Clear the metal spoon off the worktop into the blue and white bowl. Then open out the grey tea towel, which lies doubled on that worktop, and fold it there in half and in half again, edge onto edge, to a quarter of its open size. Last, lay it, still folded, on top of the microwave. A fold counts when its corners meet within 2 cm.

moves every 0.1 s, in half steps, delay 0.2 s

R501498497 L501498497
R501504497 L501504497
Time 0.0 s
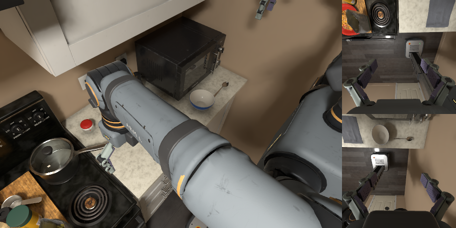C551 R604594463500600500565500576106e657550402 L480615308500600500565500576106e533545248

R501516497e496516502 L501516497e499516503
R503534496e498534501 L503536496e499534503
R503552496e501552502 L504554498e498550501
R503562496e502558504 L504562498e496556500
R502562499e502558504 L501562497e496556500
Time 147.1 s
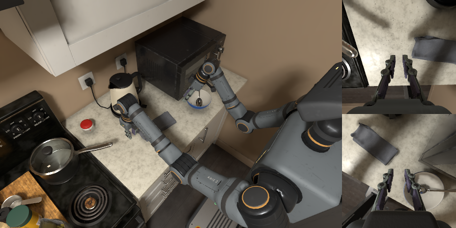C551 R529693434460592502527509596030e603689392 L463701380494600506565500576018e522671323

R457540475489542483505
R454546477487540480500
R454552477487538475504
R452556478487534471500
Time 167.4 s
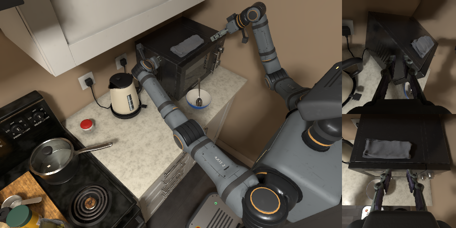C551 R567635491449574544565500576040e636654430 L489652457519541589587450504018e523642340

L502498492
L503498489
hold
L502498490
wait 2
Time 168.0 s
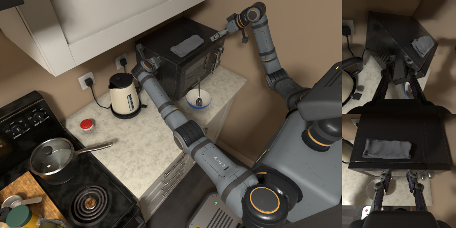C551 R567635491449574544565500576040e636654430 L489652457519541589587450504018e523644339

R483504498503512501500 L504506482499498489500
R464510501505526502500 L507512471496494480500
R446514501506540503500 L509520461491490471500
R439514501509544504500 L508522460490490469500
R436514500509546504500 L508524460489490467500
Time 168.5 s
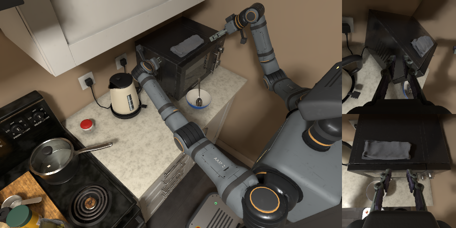C551 R566636491450574545567500574040e632656430 L489652456520541589585448505018e524647339

R439514501512546505500 L511524460491490466500
R440516502510548506500 L512522462490490464500
R440516502512548505500 L512522462490490464500
R439516501512548505500 L512522462488490465500
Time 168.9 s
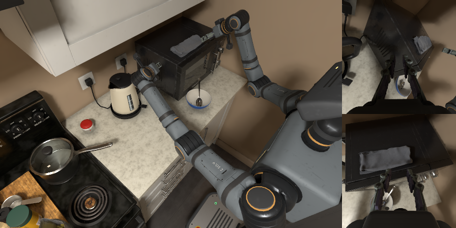C551 R554639492463570561585499553040e614662424 L490657449522542588572433514018e526656337

R437518502512546505500 L511524460488490465500
R438522503512546505500 L509526461488490465500
R442526506512544505500 L509526461490490464500
R451534506508540502500 L509526461491490466500
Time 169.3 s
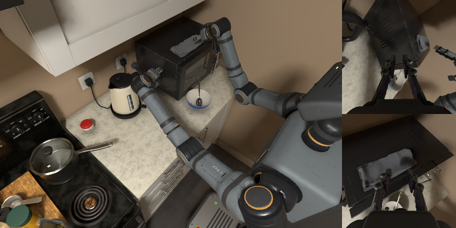C551 R544642493479566572596499529040e597665415 L492661443525543587556421523018e527662334

R460536505505534502500 L509524461489490467500
R474536502501524502500 L512524462489490467500
R487530500 L510524463489490467500
R497528499498506501500 L511524465490490469500
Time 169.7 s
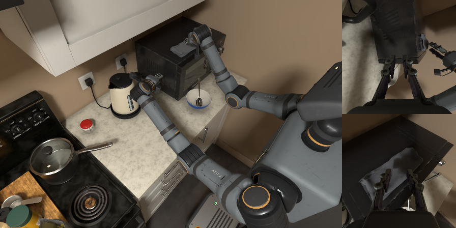C551 R535648495496562578600500505040e586663407 L493666437528543586538413531018e529669331

R502524499 L510522468491492471500
R501516497499500498500 L507516476
R501508497 L504508486497498490500
hold
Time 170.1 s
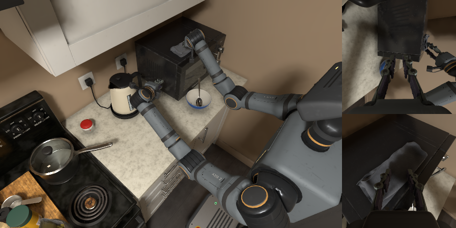C551 R533653495500563578600501499040e584663406 L494670432531542585519410538018e530674327

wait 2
L501496497
hold
R502500499 L500496500
L500496500
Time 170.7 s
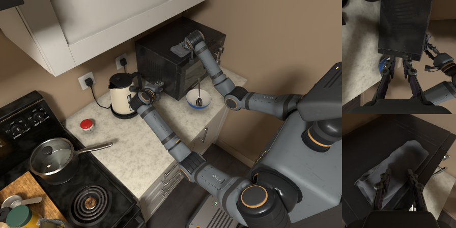C551 R533655495500563578600500499040e584663406 L495671430532542585515409539018e530675327

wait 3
R501500497
R499502498
R496502497499494498500
R494502497499488498500
R493502495499482498500
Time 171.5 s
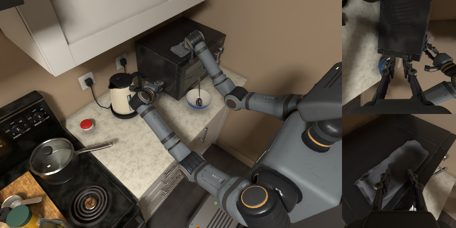C551 R533655495500563578600500499040e584663406 L494671431532542585515409539018e530674327

R490502494500478500500
R486502491500474500500
R485502492500470500500
R482502492500468500500
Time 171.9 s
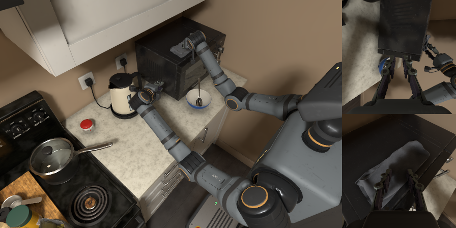C551 R532655495496563578600500506040e586665406 L494671431532542585515409539018e530674327

R482502492500466500500
R479502491500462500500
R479502491500460500500
R479502491499458498500
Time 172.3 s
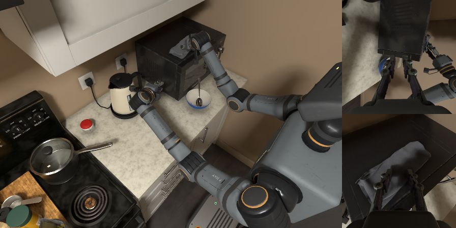C551 R530655494481562576597500524040e589667407 L494671431532542585515409539018e530674327

R477500492499458498500
R477500492500456500500
R475502491500456500500
R476502490500454500500
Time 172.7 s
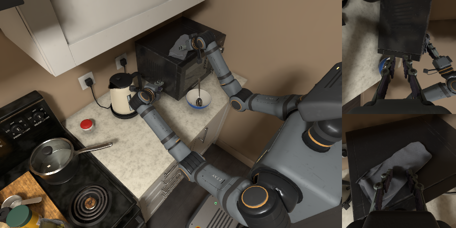C551 R526655493464562570589499546040e594669409 L494671431532542585515409539018e530674327

R475502491500454500500
R475500491500454500500
R475500491500456500500
R475500491498456501500
